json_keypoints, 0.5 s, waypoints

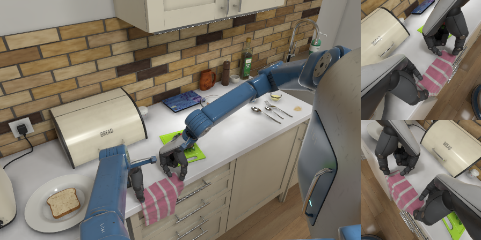R 548 -315 937, -13 20 -97, 93 -32 -20, 22, tips 21 35 176, 21 95 178, 9 62 105, -14 57 94, -30 55 85. L 661 -200 937, -22 13 -97, -35 92 20, 22, tips 21 -36 176, 21 -96 178, 9 -62 105, -14 -57 94, -31 -56 84. Camera 370 439 1765, 16 -80 -58, -98 -19 -2
{"right": {"points": [564.6, -338.9, 1053.0, 529.2, -308.1, 940.6, 567.7, -321.5, 932.5], "thumb": [21.2, 35.5, 176.3], "index": [21.2, 95.2, 177.9], "middle": [9.2, 61.5, 105.3], "ring": [-13.9, 57.0, 94.3], "little": [-30.3, 55.4, 84.9]}, "left": {"points": [686.9, -216.6, 1052.8, 653.8, -181.1, 941.0, 668.3, -219.6, 932.4], "thumb": [21.3, -35.9, 176.3], "index": [21.1, -96.1, 177.5], "middle": [9.0, -62.3, 105.4], "ring": [-13.8, -56.6, 93.6], "little": [-30.5, -55.6, 84.3]}}

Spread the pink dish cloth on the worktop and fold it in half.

{"right": {"points": [590.2, -365.8, 1049.8, 552.8, -334.5, 937.8, 594.4, -349.2, 928.9], "thumb": [21.5, 35.7, 176.1], "index": [20.2, 103.7, 179.3], "middle": [8.9, 61.6, 105.9], "ring": [-13.9, 57.0, 94.6], "little": [-30.3, 55.0, 84.2]}, "left": {"points": [712.3, -240.4, 1050.8, 679.7, -204.2, 939.0, 695.0, -244.6, 930.1], "thumb": [21.6, -35.8, 176.1], "index": [19.8, -101.1, 178.2], "middle": [8.8, -61.5, 106.1], "ring": [-13.9, -56.6, 93.7], "little": [-30.1, -55.2, 85.3]}}
